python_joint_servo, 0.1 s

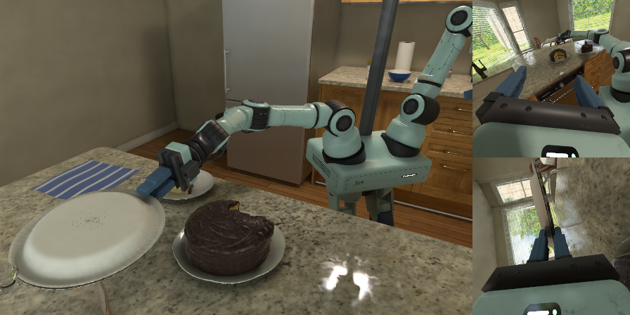R joints 89 61 95 58 54 -26 134, 407 -829 182, 65 -72 -23, -16 17 -97, 16. L joints 9 -11 -11 129 65 84 31, 272 118 286, 20 -98 -7, -90 -16 -40, 94. Torso joints 340. Camera 1025 -790 532, -88 21 -42, 24 97 -2
right.servo_j([1.559, 1.058, 1.658, 1.020, 0.949, -0.460, 2.340])
right.gripper.move(0.016)
left.servo_j([0.149, -0.199, -0.198, 2.245, 1.132, 1.471, 0.534])
left.gripper.move(0.094)
torso.move(0.340)

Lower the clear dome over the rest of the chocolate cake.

right.servo_j([1.528, 1.060, 1.642, 0.972, 0.979, -0.446, 2.304])
